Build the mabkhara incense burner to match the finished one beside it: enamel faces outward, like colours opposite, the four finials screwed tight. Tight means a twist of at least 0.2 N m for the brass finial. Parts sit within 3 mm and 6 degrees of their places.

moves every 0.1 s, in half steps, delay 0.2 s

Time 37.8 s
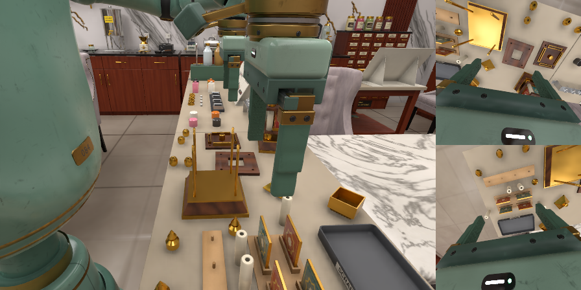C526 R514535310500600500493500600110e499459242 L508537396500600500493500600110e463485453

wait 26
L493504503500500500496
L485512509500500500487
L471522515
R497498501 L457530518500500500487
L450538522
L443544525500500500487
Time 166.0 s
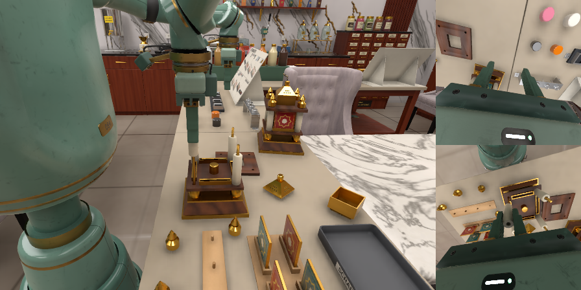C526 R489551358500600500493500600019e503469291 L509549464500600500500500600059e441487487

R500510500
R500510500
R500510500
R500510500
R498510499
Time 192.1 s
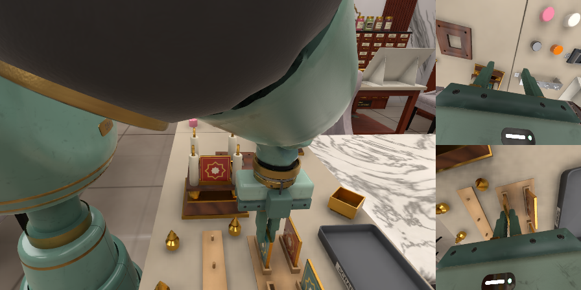C526 R522583326500600501600500507007e496494268 L509549464500600500500500600059e441487487

R500500500
hold
hold
R500490500
R500476500
R500456500
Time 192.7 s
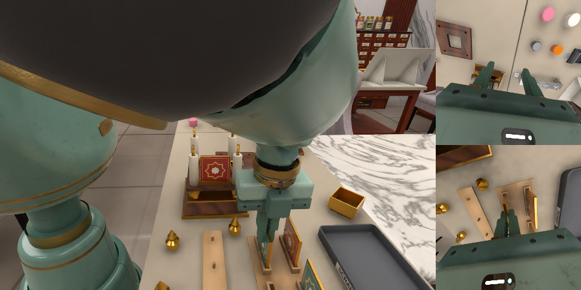C526 R522583326500600501600500507004e496494268 L509549464500600500500500600059e441487487

R500438500
R497422501
R493414503
R490416512
R486424522
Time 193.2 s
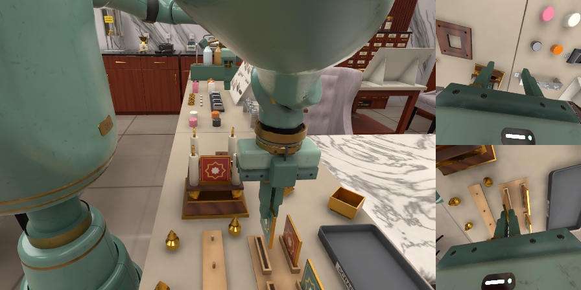C526 R522565327500600501600500507004e497483264 L509549464500600500500500600059e441487487

R476430537
R464436548
R458438549
R458440546
R457448548
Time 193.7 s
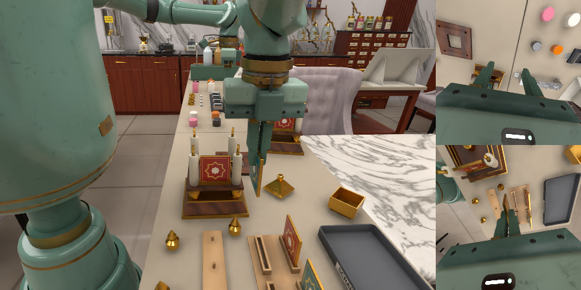C526 R514546337500600501600500507004e499472268 L509549464500600500500500600059e441487487

R453458558
R448474564
R446488568
R445496569500500500500
R445500569e508514572
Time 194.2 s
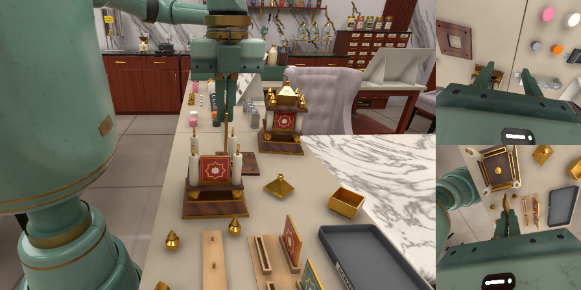C526 R501536353500600500600500507004e502468282 L509549464500600500500500600059e441487487

R447506566
R453516558
R470532535
R487546513
R497536501
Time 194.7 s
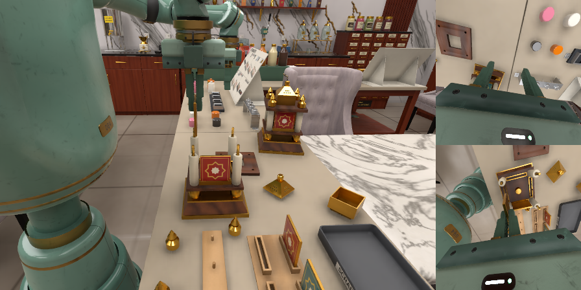C526 R488541369500600500600500507004e503473299 L509549464500600500500500600059e441487487

R498522496
R499508497
hold
hold
hold
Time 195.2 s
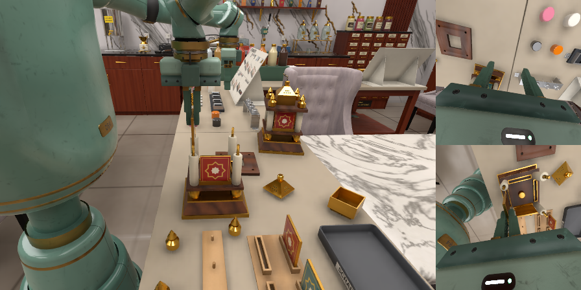C526 R488546369500600500600500507004e503477300 L509549464500600500500500600059e441487487

R500504500
R500508500
R498516499
R500522500
R500528500
R499534502
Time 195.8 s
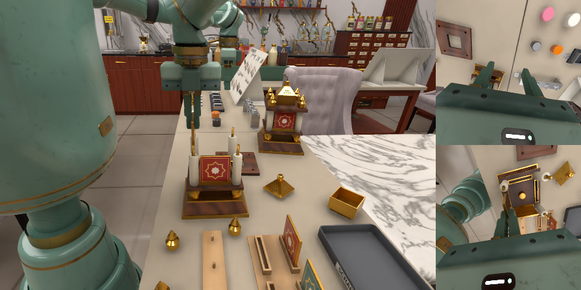C526 R488550369500600500600500507004e503479300 L509549464500600500500500600059e441487487

R497536501
R498534499
R498530499
R498524499
R497514501
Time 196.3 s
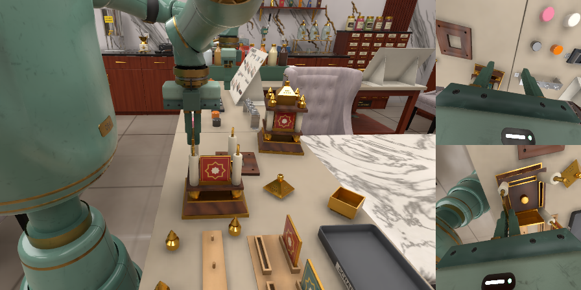C526 R488560369500600500600500507004e502485301 L509549464500600500500500600059e441487487

R497506501
R498502499
hold
hold
R500500500
R503500499
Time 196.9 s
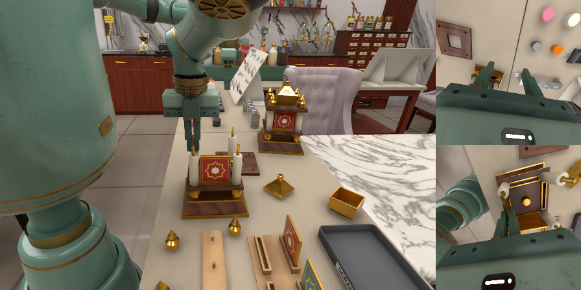C526 R487562369500600500600500507004e502486301 L509549464500600500500500600059e441487487

R501502498
R500504500
R500508500
R500508500
R500508500
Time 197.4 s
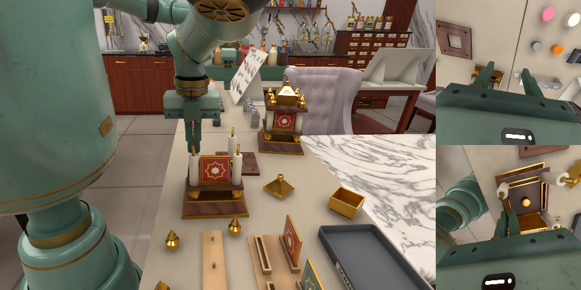C526 R488563370500600500600500507004e502487301 L509549464500600500500500600059e441487487

R500508500
R500506500
R501504498
R501504498
hold
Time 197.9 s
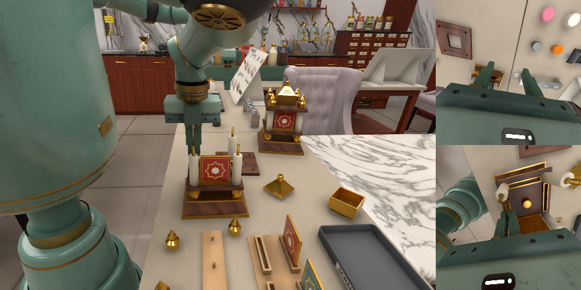C526 R488565369500600500600500506004e502488302 L509549464500600500500500600059e441487487

R500502500
hold
R500498500
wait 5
R500500500500500500518
hold
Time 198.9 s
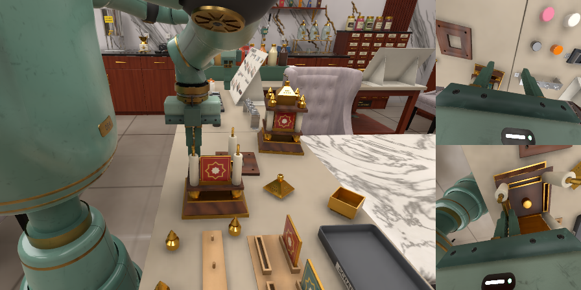C526 R488566369500600500600500507004e501489302 L509549464500600500500500600059e441487487

hold
hold
hold
hold
hold
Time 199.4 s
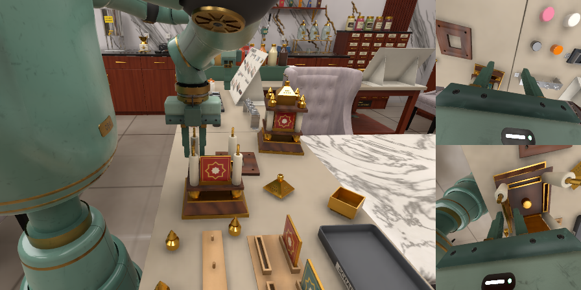C526 R488566369500600500600500507022e501489302 L509549464500600500500500600059e441487487

R498488499
R496476499500500500504
R497458498
R498442496
R505436492
R515440484
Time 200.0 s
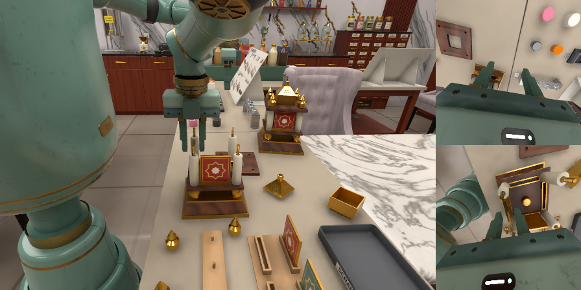C526 R488559369500600500600500506026e502483300 L509549464500600500500500600059e441487487

R534460470
R550484456500500500503
R561498447
R563502443500500500495
R564502442
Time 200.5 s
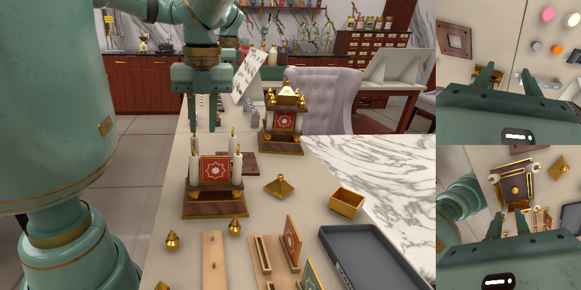C526 R497548361500600501600500507029e503476289 L509549464500600500500500600059e441487487

R564502442
R562508442
R559518443
R555534445
R550546449
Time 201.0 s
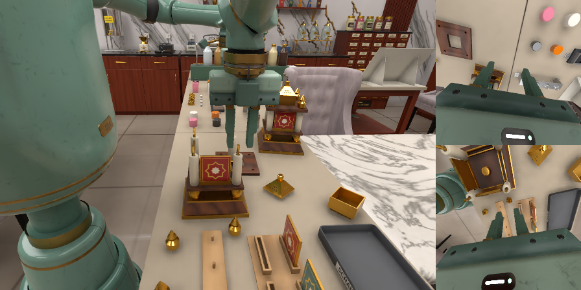C526 R514550345500600501600500507024e501475276 L509549464500600500500500600059e441487487

R549550451
R551552452
R551552455
R546552459
R530550472
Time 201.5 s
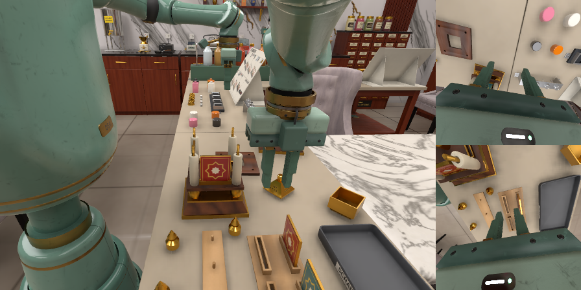C526 R529563332499600501600501507024e499482271 L509549464500600500500500600059e441487487

R513548487
R502536497
R498522499
hold
R499502502
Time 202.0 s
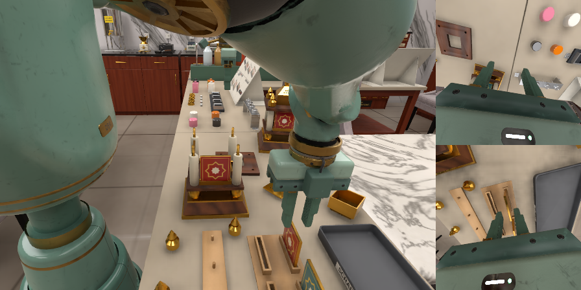C526 R535576326499600500600501506024e499489272 L509549464500600500500500600059e441487487

hold
hold
R499506502
R499512502
R499522502
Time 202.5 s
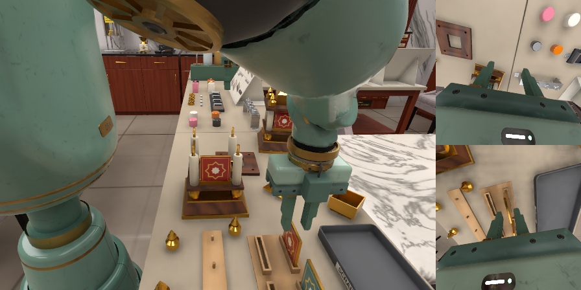C526 R535576327500600500600500507024e499490272 L509549464500600500500500600059e441487487

R500528500
R499524502
R499514502
hold
hold
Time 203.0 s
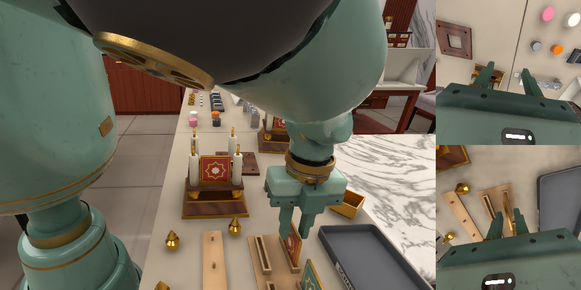C526 R535583327500600500600500507024e498494274 L509549464500600500500500600059e441487487

R498500499
hold
R498500499500500500494
hold
R499498502500500500494
hold
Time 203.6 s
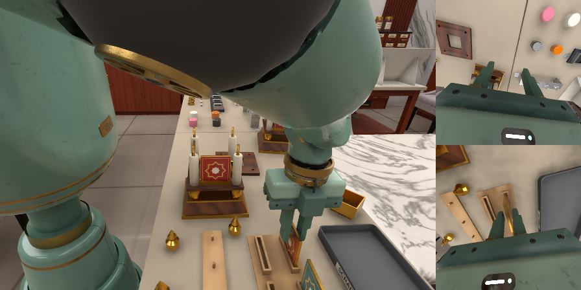C526 R534583327500600500600500507018e498494274 L509549464500600500500500600059e441487487

R500498500500500500496
hold
R498500499500500500497
hold
hold
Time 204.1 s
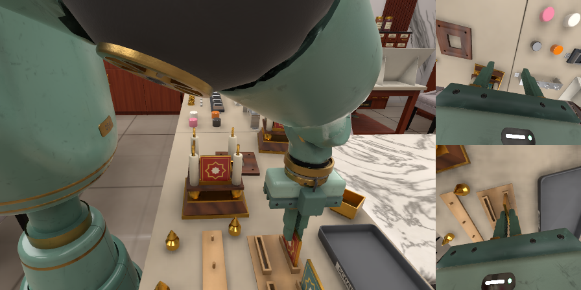C526 R534583327500600500600500507004e498494274 L509549464500600500500500600059e441487487

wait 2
R499488502500500500504
R499476502
R499456502
R499440502
R502428501
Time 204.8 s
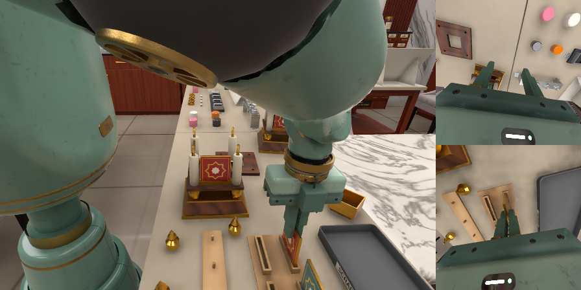C526 R534580327500600500600500507004e499490273 L509549464500600500500500600059e441487487

R499422502499502502500
R493426507499512502500
R486434517500522500500
R480440527500530500500
R477442535499534502500
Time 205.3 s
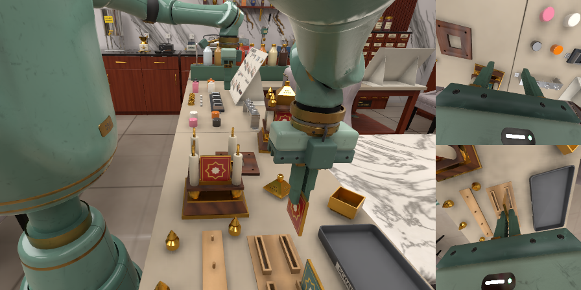C526 R533560329500600500600500500004e499479270 L509549464500600500500500600059e441487487

R475446538499534502500
R474446540500534500500
R471448536500534500500
R471452534500534500500
R473460535500534500500
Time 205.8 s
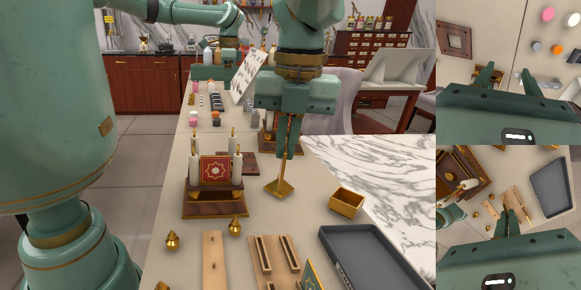C526 R527545339500600500595500468004e501472274 L509549464500600500500500600059e441487487

R475466541500534500500
R474478543502534501500
R473488542502534501500
R471496541500534500500
R473500542500534500500
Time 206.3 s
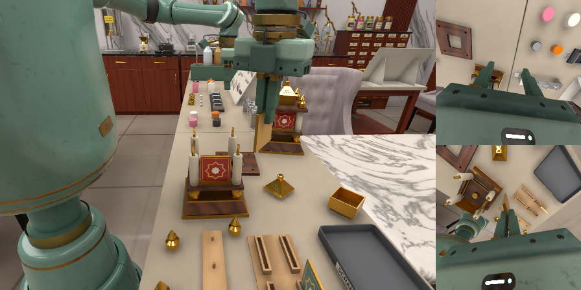C526 R520536349500600500579500439004e502470281 L509549464500600500500500600059e441487487

R473502542500534500500e504518534
R473500542500534500500
R472498539500534500500
R473498537500534500500
R474500540500534500500
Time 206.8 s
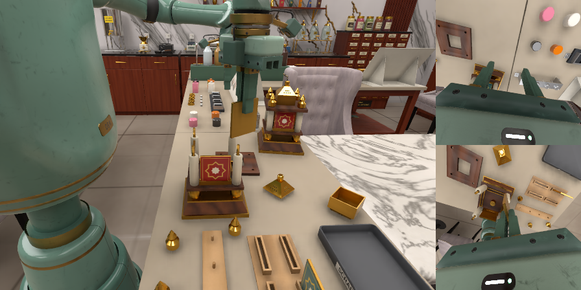C526 R512536361500600500555500416004e503473291 L509549464500600500500500600059e441487487

R473500545500534500500
R472498544500534500500
R470500542501534498500
R468506546501532498500
R468516546502528501500
